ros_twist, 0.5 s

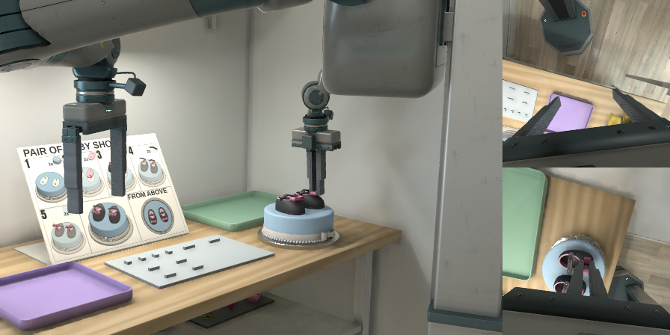R 309 -658 133, -4 -6 -100, -95 32 2, 12. L 504 137 266, 0 0 -100, 0 100 0, 128. Base. Camera -131 1167 549, 32 -93 -19, -94 -33 2

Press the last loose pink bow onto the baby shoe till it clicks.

right_twist: {linear: {x: -0.003, y: -0.001, z: -0.007}, angular: {x: 0.03, y: -0.03, z: -0.02}}
right_gripper: {position: 0.008}
left_twist: {linear: {x: 0.000, y: 0.000, z: 0.000}, angular: {x: 0.00, y: 0.00, z: 0.00}}
left_gripper: {position: 0.128}
cmd_vel: {linear: {x: 0.000, y: 0.000}, angular: {z: 0.000}}
